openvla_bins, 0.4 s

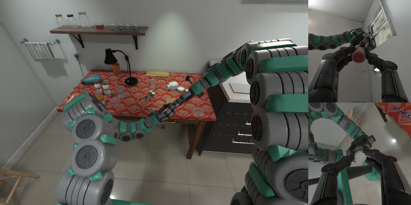R 120 1 695, -77 58 27, 35 2 94, 18, tips 0 -18 145, 12 16 146, -12 18 146. L 96 20 706, 76 -58 -28, -2 -45 89, 17, tips 0 18 145, 12 -16 146, -12 -17 146. Camera 738, 0 -74 -67

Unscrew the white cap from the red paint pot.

128 128 130 128 128 128 7 128 128 128 128 128 128 128 128 128 128 128 128 128 128 128 4 128 122 123 128 133 125 128 133 126
